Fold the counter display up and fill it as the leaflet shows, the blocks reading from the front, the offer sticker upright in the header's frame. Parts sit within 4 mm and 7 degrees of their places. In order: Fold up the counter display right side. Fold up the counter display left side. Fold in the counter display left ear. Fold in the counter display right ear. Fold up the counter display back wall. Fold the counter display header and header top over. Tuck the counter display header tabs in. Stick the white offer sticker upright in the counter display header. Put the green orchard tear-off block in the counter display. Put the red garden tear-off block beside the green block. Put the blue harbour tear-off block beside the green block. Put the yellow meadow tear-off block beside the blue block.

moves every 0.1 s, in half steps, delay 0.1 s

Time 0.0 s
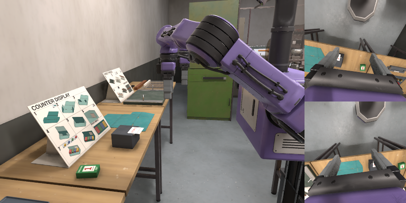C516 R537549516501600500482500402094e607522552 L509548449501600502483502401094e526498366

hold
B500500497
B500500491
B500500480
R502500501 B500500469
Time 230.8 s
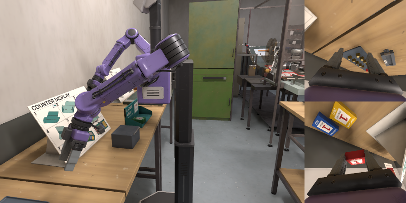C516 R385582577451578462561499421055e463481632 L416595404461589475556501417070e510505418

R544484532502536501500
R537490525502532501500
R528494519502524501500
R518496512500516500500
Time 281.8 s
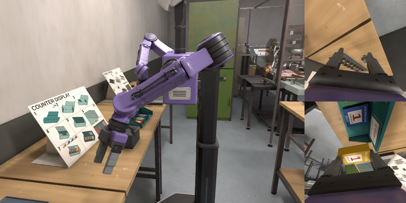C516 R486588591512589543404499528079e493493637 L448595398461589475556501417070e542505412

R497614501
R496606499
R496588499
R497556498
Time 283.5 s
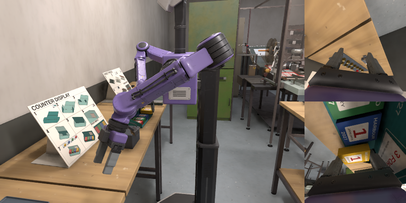C516 R485613593512590543404499529079e480508633 L448595398461589475556501417070e542505412

R500516500
R502516501
R502516501
R500514500
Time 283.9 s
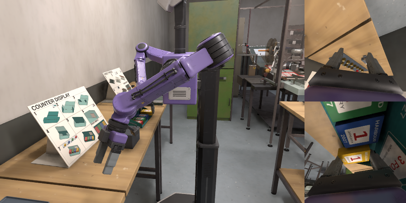C516 R485615593512590543404499529079e479510632 L448596398461589475556501417070e542505412

R500514500
R500514500
R500514500
R500510500
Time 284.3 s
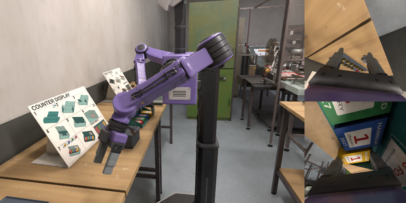C516 R485618593512590543404499529079e478511632 L448596398461589475556501417070e542505412

hold
R500500500
hold
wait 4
R500500500500500500514
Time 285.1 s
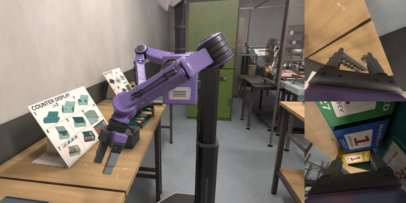C516 R485619593512590543404499529079e478512631 L448596398461589475556501417070e542505412

R500500500500500500510
hold
hold
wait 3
R500488500
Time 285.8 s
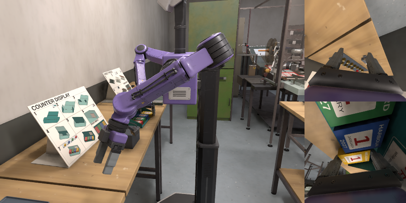C516 R485619593512590543404499529089e478512631 L448596398461589475556501417070e542505412

R500472500
R502460501
R502456501
R508466498
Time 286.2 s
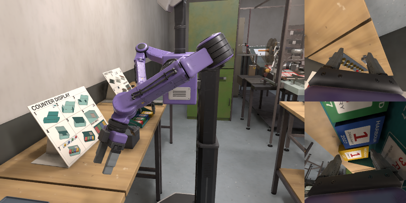C516 R485615593512590543404499529089e479510632 L448596398461589475556501417070e542505412

R521480495500500500460
R539492488500500500460
R557498483500500500460
R564500480501500498460
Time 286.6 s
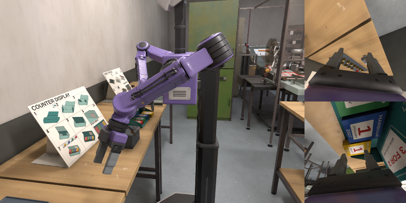C516 R489611592512590542404499529044e481507633 L448596398461589475556501417070e542505412

R561500481501500498460
R545500487500500500486
hold
hold
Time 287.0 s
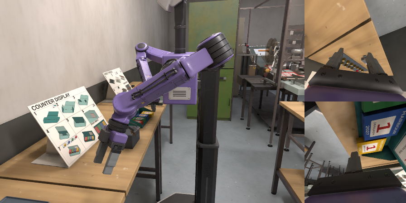C516 R498611589512590543404499529000e478509630 L448596398461589475556501417070e542505412

R503500499
hold
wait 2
R500504500
R500510500
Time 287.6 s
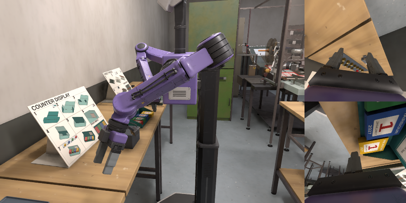C516 R499611589512590543404499529000e478510630 L448596398461589475556501417070e542505412

R500514500
R500516500
R500516500
R500516500
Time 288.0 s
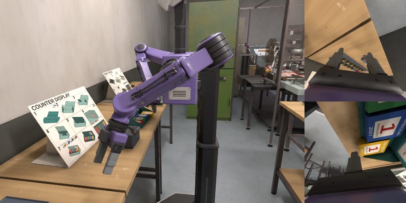C516 R499613589512590543404499529000e477511629 L448596398461589475556501417070e542505412

R500516500
R498514499
R497514501
R493510503
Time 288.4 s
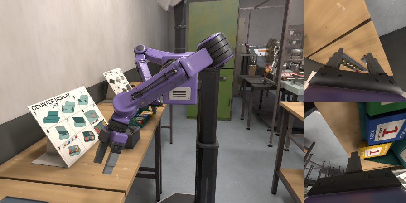C516 R499616588512590543404499529000e476513628 L448596398461589475556501417070e542505412

R491506503
R488502504
R485500504
R485500504
